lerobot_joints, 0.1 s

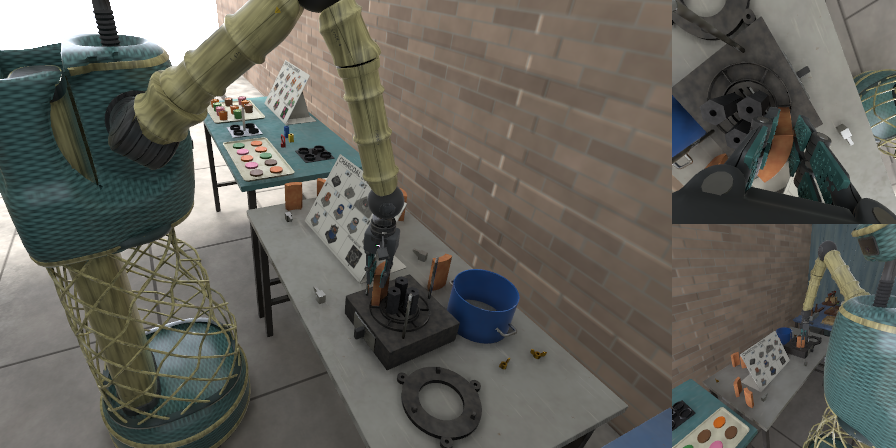R joints 140 25 -24 118 -6 -15 111, 542 -539 181, 1 0 -100, -65 76 -1, 23. Torso joints 705. Base. Camera 14 -1231 892, 41 73 -54, 88 -47 3
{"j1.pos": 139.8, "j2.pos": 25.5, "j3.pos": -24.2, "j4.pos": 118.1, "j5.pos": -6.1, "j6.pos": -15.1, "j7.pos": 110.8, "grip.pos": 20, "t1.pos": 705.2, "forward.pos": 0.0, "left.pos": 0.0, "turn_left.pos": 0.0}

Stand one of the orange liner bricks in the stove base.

{"j1.pos": 139.7, "j2.pos": 25.5, "j3.pos": -24.1, "j4.pos": 118.0, "j5.pos": -6.1, "j6.pos": -15.1, "j7.pos": 110.8, "grip.pos": 34, "t1.pos": 705.3, "forward.pos": 0.0, "left.pos": 0.0, "turn_left.pos": 0.0}
